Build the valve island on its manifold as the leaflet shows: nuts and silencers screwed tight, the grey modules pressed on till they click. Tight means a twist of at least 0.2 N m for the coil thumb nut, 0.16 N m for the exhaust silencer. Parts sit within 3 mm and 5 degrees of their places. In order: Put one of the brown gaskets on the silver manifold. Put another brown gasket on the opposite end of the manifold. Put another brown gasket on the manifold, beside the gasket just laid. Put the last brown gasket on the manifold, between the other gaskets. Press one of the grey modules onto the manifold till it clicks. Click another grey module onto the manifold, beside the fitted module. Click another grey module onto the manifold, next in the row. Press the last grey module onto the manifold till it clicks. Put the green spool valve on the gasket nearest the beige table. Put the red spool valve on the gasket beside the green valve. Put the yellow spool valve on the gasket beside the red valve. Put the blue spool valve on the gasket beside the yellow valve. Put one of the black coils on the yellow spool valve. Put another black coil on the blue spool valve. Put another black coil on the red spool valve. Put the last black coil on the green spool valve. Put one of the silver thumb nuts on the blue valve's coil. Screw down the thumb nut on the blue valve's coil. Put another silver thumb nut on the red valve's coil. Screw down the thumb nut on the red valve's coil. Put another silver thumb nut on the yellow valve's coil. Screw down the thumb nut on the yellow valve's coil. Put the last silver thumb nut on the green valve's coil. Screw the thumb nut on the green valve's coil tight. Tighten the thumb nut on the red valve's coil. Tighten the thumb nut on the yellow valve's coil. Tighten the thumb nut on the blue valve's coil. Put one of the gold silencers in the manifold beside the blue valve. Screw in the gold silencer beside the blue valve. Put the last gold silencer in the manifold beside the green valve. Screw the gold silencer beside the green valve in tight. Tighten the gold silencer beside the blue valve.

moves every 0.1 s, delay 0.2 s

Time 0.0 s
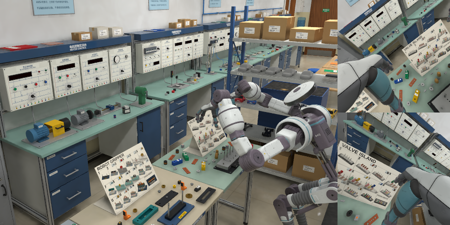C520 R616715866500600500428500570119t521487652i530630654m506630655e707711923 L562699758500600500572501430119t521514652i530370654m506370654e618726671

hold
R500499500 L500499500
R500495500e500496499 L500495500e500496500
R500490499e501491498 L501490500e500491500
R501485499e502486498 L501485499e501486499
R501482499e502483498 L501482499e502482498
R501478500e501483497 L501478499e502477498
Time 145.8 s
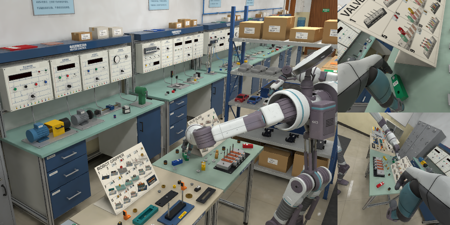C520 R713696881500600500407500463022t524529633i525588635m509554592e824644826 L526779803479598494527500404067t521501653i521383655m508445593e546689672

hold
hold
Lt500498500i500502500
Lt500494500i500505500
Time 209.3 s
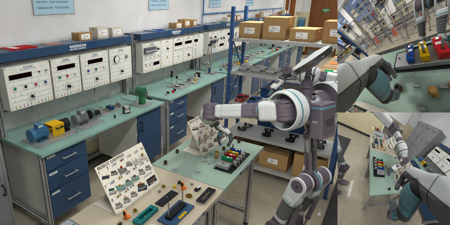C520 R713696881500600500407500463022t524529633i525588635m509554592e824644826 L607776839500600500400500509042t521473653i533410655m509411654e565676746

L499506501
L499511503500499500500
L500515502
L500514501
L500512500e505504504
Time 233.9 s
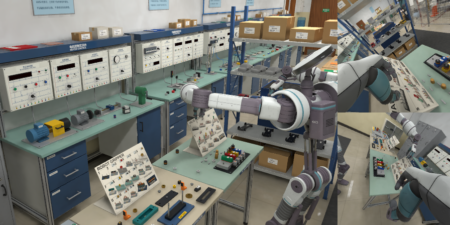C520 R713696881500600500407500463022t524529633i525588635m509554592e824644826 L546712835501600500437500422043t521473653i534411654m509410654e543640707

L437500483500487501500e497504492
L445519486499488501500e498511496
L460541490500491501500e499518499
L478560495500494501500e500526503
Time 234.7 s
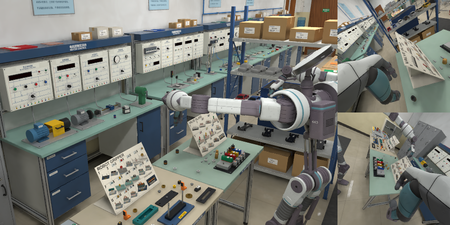C520 R713696881500600500407500463022t524529633i525588635m509554592e824644826 L511728826501600500460500408043t521474653i534411654m509410654e543650705

L502568499500498501500e507535511
L501561500500498501500e508533510
L502551501501498501500e508528510
L502542500
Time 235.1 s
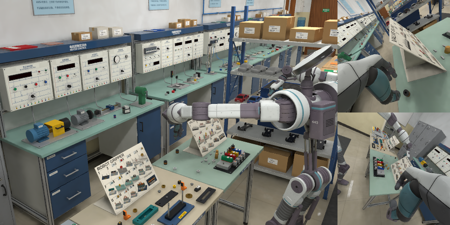C520 R713696881500600500407500463022t524529633i525588635m509554592e824644826 L511756826501600499463500407043t521474653i534411654m509410654e545664709

L501530500500499501500
L501519499
L501510499
hold
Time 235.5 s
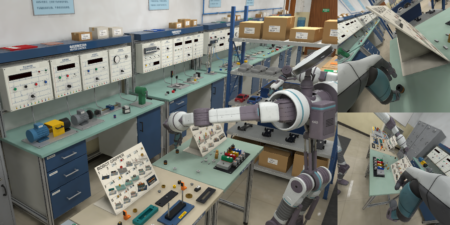C520 R713695881500600500407500463022t524529633i525588635m509554592e824644826 L511773826500600500466500406043t521474653i534411654m509410654e548674713

hold
hold
hold
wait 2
L499506501501500500500
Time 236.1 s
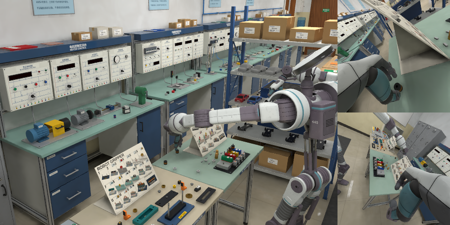C520 R713696881500600500407500463022t524529633i525588635m509554592e824644826 L511776826500600500466500406043t521474653i534411654m509410654e548675714

L499511501
L499516500
L499515500500499500500
L499513500
L500510500
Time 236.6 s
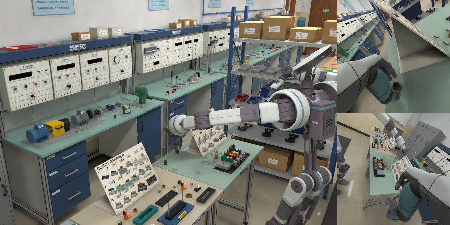C520 R713696881500600500407500463022t524529633i525588635m509554592e824644826 L511780826500600500466500406043t521474653i534411654m509410654e550679715

L501506500
hold
L500500500
Lt500498500i500501500m500502500
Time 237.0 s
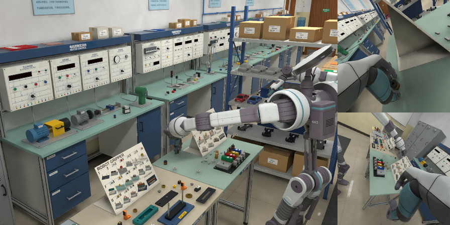C520 R713696881500600500407500463022t524529633i525588635m509554592e824644826 L511784826500600500467500406043t521474653i534411654m509410654e551682716

Lt500495500i500504500m500505500
Lt500495500
Lt500496500i500504500m500505500
Lt500496500i500504500m500505500
Li500504500m500505500
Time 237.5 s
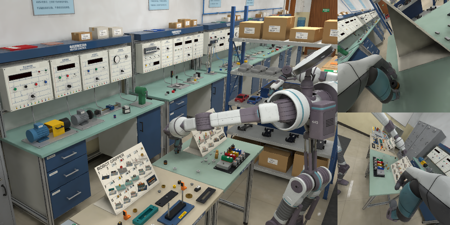C520 R713696881500600500407500463022t524529633i525588635m509554592e824644826 L511784827500600500467500406035t521470653i534414654m509414654e551682716

Lt500496500i500504500m500505500
Lt500496500i500504500m500505500
Lt500496500i500504500m500505500
Lt500496500i500504500m500505500
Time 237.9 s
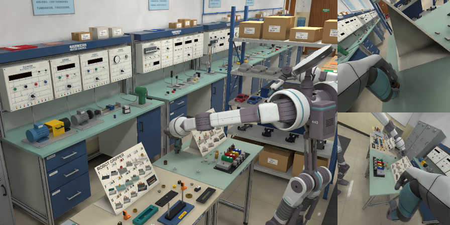C520 R713696881500600500407500463022t524529633i525588635m509554592e824644826 L511784826500600500467500406026t522466653i534418654m509420654e551682716

Lt500501500i500504500m499500500
Li500504501m500499500
Lt500495499i499501500m500503499
Lt501487497i499502499m500507498
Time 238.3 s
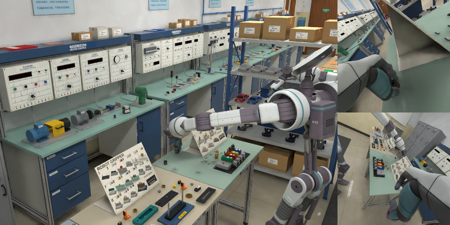C520 R713696881500600500407500463022t524529633i525588635m509554592e824644826 L511784827500600500467500406020t522464654i534423655m509424655e551682716

Li499502498m500506498
L500499499t501487497i499505498m500506498
L505491493e492487488
L511483485m499507497e485477473
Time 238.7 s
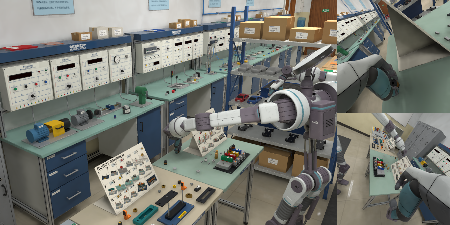C520 R713696881500600500407500463022t524529633i525588635m509554592e824644826 L511784826500600500467500406018t522462653i534423655m509424655e551682716

L521481470500501500500t500487496i499506498e480472454
L531488456t501486496i499507498m499508496e481474443
L537492447500501499500t501484495m500509496e483475437
L539490446501501499500i499508498e488475438
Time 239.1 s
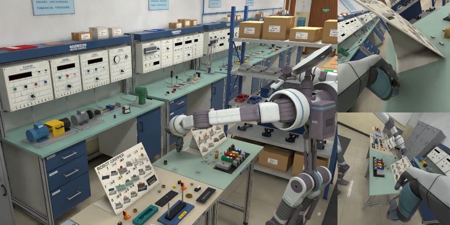C520 R713696882500600500407500463022t524529633i525588635m509554592e824644826 L517778818499600500466500406017t522461653i534423654m509424655e544671699

L540492444e493478440
L541490446500502498500t500484495e497479444
L544489450499505498500e500483449
L548489457499509498500e501487459
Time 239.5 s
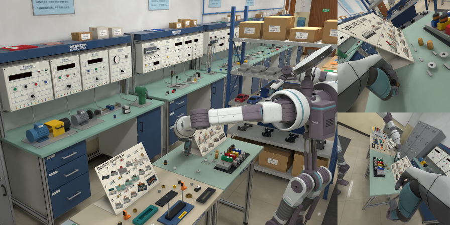C520 R713696881500600500407500463022t524529633i525588635m509554592e824644826 L531775798498600501465500406017t522461653i534424654m509425654e540663680

L552484478499516499500
L556480499499524499500
L558478511499528499500
L559479513499529499500e498498526
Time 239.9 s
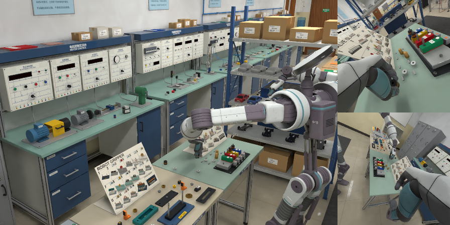C520 R713696881500600500407500463022t524529633i525588635m509554592e824644826 L550770781499600501454500411017t522461653i534424654m509425654e540657663

L559479512499529499500e498496532
L558478512499529499500e499496536
L556480511499528499500e500498538
L552482511499526499500e501498539
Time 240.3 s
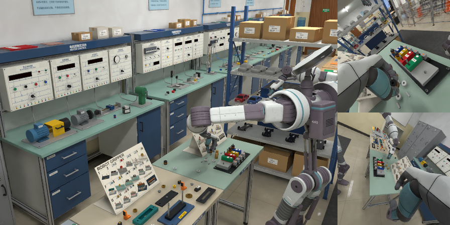C520 R713696882500600500407500463022t524529633i525588635m509554592e824644826 L575762785499600501423500437017t522461653i534424654m509425654e540656672

L545486509499523499500e502499537
L537491508499519499500e502500533
L527499506499513499500e503502526
L518505503499508499500e502504519
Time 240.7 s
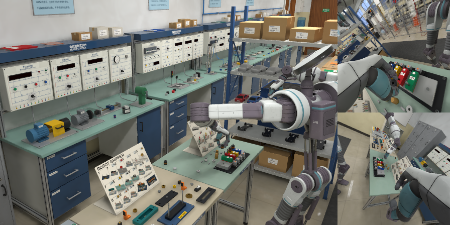C520 R713696881500600500407500463022t524529633i525588635m509554592e824644826 L598754789499600500404499472017t522461653i534424654m509425654e540655689

L508504502500504499500
hold
hold
L500499500
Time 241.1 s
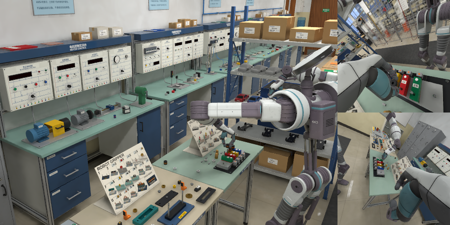C520 R713696881500600500407500463022t524529633i525588635m509554592e824644826 L604755790500600500402500482017t522461653i534424654m509425654e541656694

hold
hold
hold
hold
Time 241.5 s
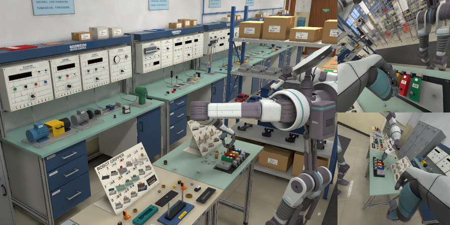C520 R713696881500600500407500463022t524529633i525588635m509554592e824644826 L604755790500600500402500482017t522461653i534424654m509425654e541656694

hold
L500501501
L500502502
L501504502
L501505501500500501500
L500505500
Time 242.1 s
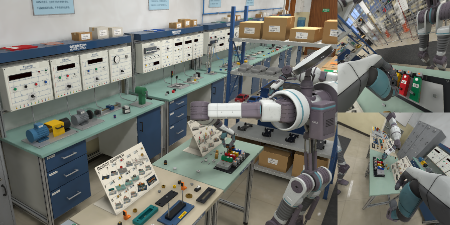C520 R713696881500600500407500463022t524529633i525588635m509554592e824644826 L604756790500600500402500482017t522461653i534424654m509425654e541656695

L500503500
L500503499
hold
L500503500
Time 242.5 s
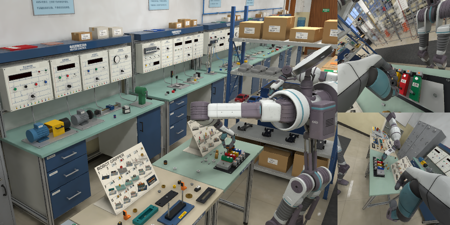C520 R713696881500600500407500463022t524529633i525588635m509554592e824644826 L604757791499600500402499482017t522461653i534424654m509425654e541657695

hold
L500504500
L500504500
L500506500
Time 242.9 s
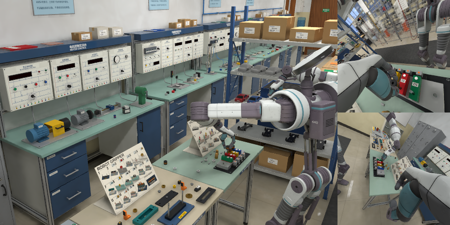C520 R713696881500600500407500463022t524529633i525588635m509554592e824644826 L604758791499600500402499482017t522461653i534424654m509425654e541658696

L500506500
L500506499
L500505500
L500505500
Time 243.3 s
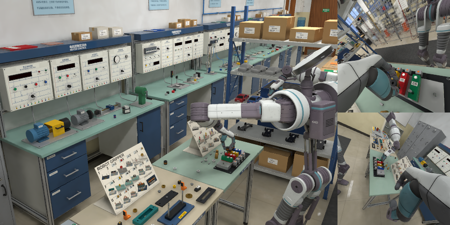C520 R713696881500600500407500463022t524529633i525588635m509554592e824644826 L604761790500600500402499482017t522461653i534424654m509425654e541659696

L500506500
L499506500
L500506500
L500506500e501500502
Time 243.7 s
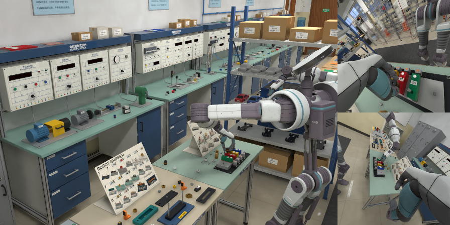C520 R713696881500600500407500463022t524529633i525588635m509554592e824644826 L604763790500600500402499482017t522461653i534424654m509425654e541660696

L500506500e501500503
L500505500e501501502
L500506500e500503501
L500504500e500502501
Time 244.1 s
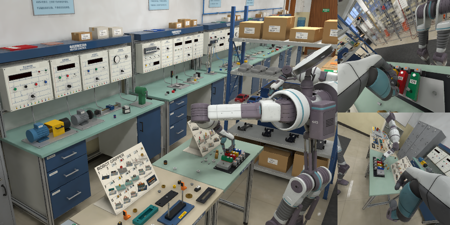C520 R713695881500600500407500463022t524529633i525588635m509554592e824644826 L604765790500600500402499482017t522461653i534424654m509425654e542661697

L500503500e500501501
L500502500
L500502500
L500503500
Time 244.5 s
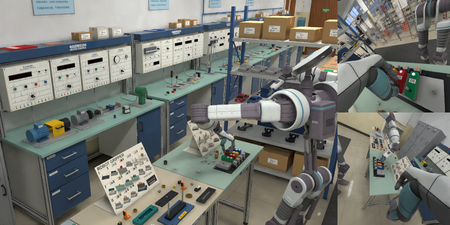C520 R713696881500600500407500463022t524529633i525588635m509554592e824644826 L604767791500600500402500482017t522461653i534424654m509425654e542662698

L500503500
L500500500t499484495
hold
hold
hold
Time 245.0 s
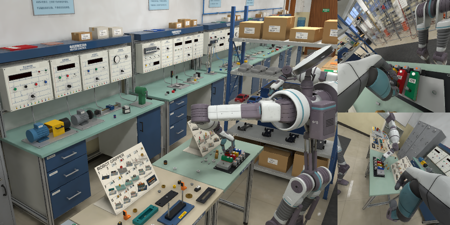C520 R713696881500600500407500463022t524529633i525588635m509554592e824644826 L604768790500600500402500482017t522462653i534424654m509425654e542662698

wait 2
Lt500486497i499506498m499507498
Lt500494499i500502499m500503499
Lt500501500i500499500m501500500
Lm500499500
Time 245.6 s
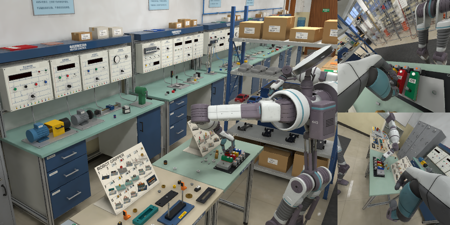C520 R713696881500600500407500463022t524529633i525588635m509554592e824644826 L604767790500600500402500482017t522462653i534424654m509425655e542662698

Li500499500
Lt500500499i500499500m500499500
Lt500502500i500498500m500498500
Lt500506500i500494500m500493500
Lt500506500m500492499
Lt500504500m500495500
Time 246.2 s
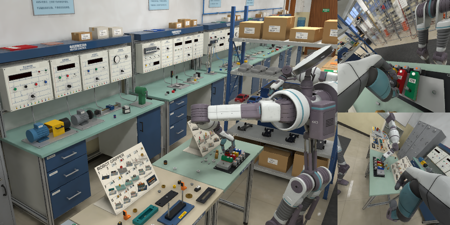C520 R713696881500600500407500463022t524529633i525588635m509554592e824644826 L604768791500600500402499482023t522465653i534421654m509422655e542662698

Lt500501500i499498500
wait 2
L500498500
L500496500
L500492500
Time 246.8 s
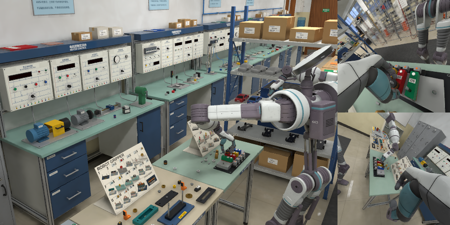C520 R713696881500600500407500463022t524529633i525588635m509554592e824644826 L604768791499600500402499482033t521469653i533415654m509415655e542662698

L500489500t500501500i500499500m500499500
L499481500t500504500i500495500m500495500
L497472500
L488462498500497500500e496481483
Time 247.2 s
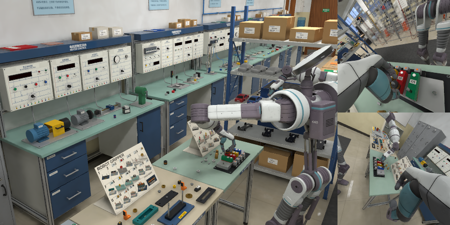C520 R713696881500600500407500463022t524529633i525588635m509554592e824644826 L604764790499600500402499482034t521470653i533415654m509415655e541660696

L477455496500493500500t500502500e495477473
L460459492500488499500e496481462
L446471489500485499500e497488456
L436484487499482499500e499494457
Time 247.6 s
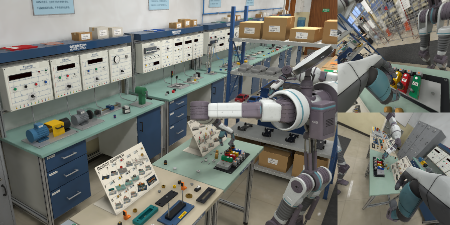C520 R713696882500600500407500463022t524529633i525588635m509554592e824644826 L598747789499600500403499476042t521473653i533410654m509410655e539652685

L433493487499481500500e500498461
L432496490500481500500e502499466
L433498491500481501500e502500472
L433499493500482501500e502500480
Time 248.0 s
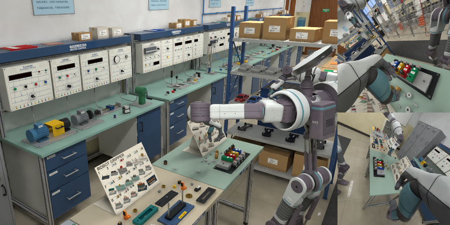C520 R713695881500600500407500463022t524529633i525588635m509554592e824644826 L575741785500600500411500455043t521474653i533410654m509410655e539650672

L433503494499482501500e501502488
L432504499500483501500e501502494
L432508501500483501500e500503502
L433516501500484501500e499506508
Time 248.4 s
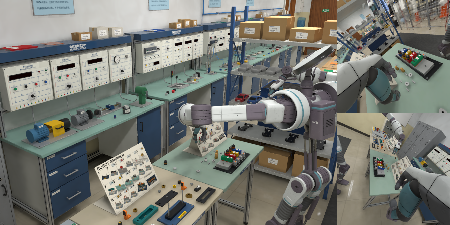C520 R714696881500600500407500463022t524529633i525588635m509554592e824644826 L547741782501600500426500433043t521474653i533410654m509410655e540651663

L436522501500485501500e499509513
L441532500500486502500e499514518
L445538500500487502500e500517521
L452545498500489502500e500522523
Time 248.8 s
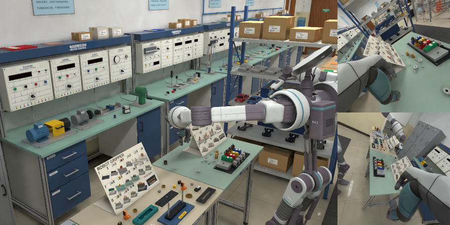C520 R713696881500600500407500463022t524529633i525588635m509554592e824644826 L519746782502600500443501418043t521474653i533410654m509410655e540653666

L458547497500490502500e501525524
L465542498500492502500e503525522
L472535499500494502500e504525519
L480529498500495501500e504525514
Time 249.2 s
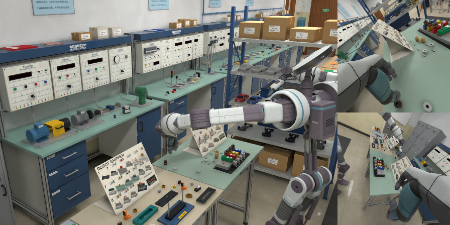C520 R713696881500600500407500463022t524529633i525588635m509554592e824644826 L498763781501600500458500409043t521474653i533410654m509410655e540662676

L485521499500496501500
L491511501
hold
hold
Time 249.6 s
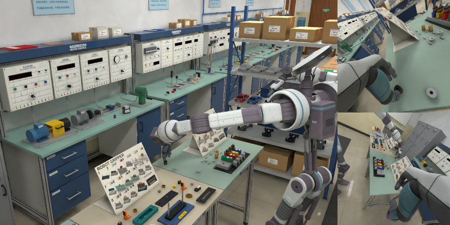C520 R713696881500600500407500463022t524529633i525588635m509554592e824644826 L489775780501600500465500406043t521474653i533410654m509410655e541672683

hold
hold
hold
hold
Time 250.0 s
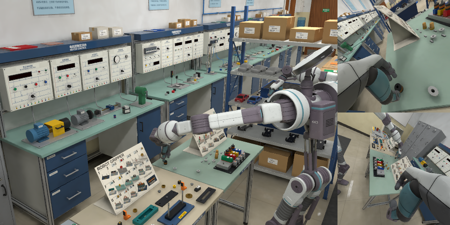C520 R713696881500600500407500463022t524529633i525588635m509554592e824644826 L488776781500600500466500406043t521474653i533410654m509410655e542673683

L499506498
L499511497500499501500
L500515498
L500513500
L500512500e503512503
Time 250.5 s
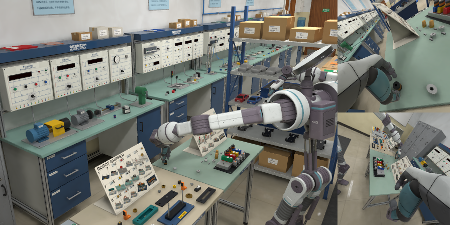C520 R713696881500600500407500463022t524529633i525588635m509554592e824644826 L487780780500600500466500406043t521474653i533410654m509410655e542675684

L500510500e503512502
hold
L500501500
hold
